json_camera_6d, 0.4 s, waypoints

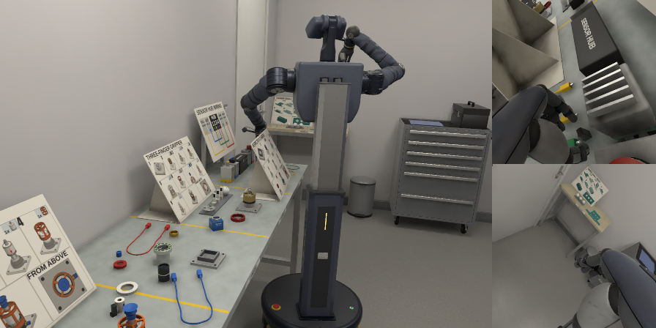R 549 -541 2207, -2 96 26, -2 -26 96, 96, tips 15 -12 123, 21 106 124, 4 106 125, -13 107 122, -28 104 102. L 68 -25 2351, -2 97 26, 4 -26 97, 20, tips 15 -22 124, 15 -71 125, 6 -43 74, -10 -40 66, -21 -39 60. Base. Camera 632, 2 -96 -26
{"right": {"position": [0.549, -0.541, 2.207], "rotation": [-1.000, -0.019, -0.025, -0.019, -0.262, 0.965], "gripper": 0.096, "thumb": [0.015, -0.012, 0.123], "index": [0.021, 0.106, 0.124], "middle": [0.004, 0.106, 0.125], "ring": [-0.013, 0.107, 0.122], "little": [-0.028, 0.104, 0.102]}, "left": {"position": [0.068, -0.025, 2.351], "rotation": [-0.999, -0.032, 0.034, 0.041, -0.259, 0.965], "gripper": 0.020, "thumb": [0.015, -0.022, 0.124], "index": [0.015, -0.071, 0.125], "middle": [0.006, -0.043, 0.074], "ring": [-0.010, -0.040, 0.066], "little": [-0.021, -0.039, 0.060]}, "base": [0.000, 0.000, 0.000]}

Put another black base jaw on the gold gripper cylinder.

{"right": {"position": [0.548, -0.541, 2.206], "rotation": [-1.000, -0.019, -0.025, -0.020, -0.263, 0.965], "gripper": 0.096, "thumb": [0.015, -0.012, 0.123], "index": [0.021, 0.106, 0.124], "middle": [0.004, 0.106, 0.125], "ring": [-0.013, 0.107, 0.122], "little": [-0.028, 0.104, 0.102]}, "left": {"position": [0.068, -0.013, 2.354], "rotation": [-0.999, -0.031, 0.023, 0.031, -0.262, 0.965], "gripper": 0.020, "thumb": [0.015, -0.022, 0.124], "index": [0.015, -0.071, 0.125], "middle": [0.006, -0.043, 0.074], "ring": [-0.010, -0.040, 0.066], "little": [-0.019, -0.040, 0.060]}, "base": [0.000, 0.000, 0.000]}
